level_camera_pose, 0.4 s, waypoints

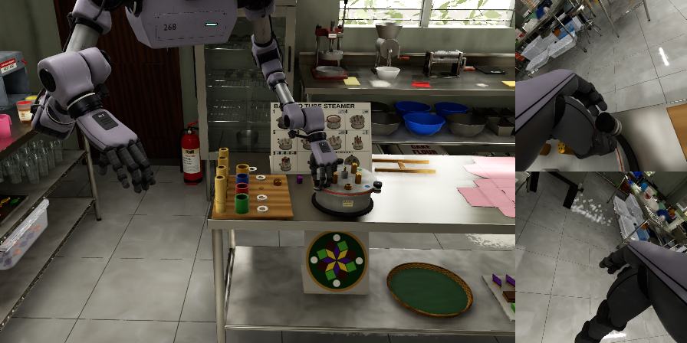R -265 392 812, 0 100 0, 89 0 -45, 96, tips 15 -12 123, 26 105 124, 5 106 125, -16 106 122, -40 102 103. L 212 686 1379, -1 100 1, -37 -2 93, 41, tips 15 -19 124, 23 -74 125, 5 -75 125, -11 -40 66, -27 -38 59. Base. Camera 806, 0 43 90, 100 0 0
R434598453500600500589500455096t500500500i500500500m500500500r500500500l500500500 L553672595499600501463498593041t500500500i500500500m500500500r500500500l500500500 B500500500

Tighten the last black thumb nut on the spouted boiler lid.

R434598453500600500589500454096 L553672594499600500410500543041 B499500500
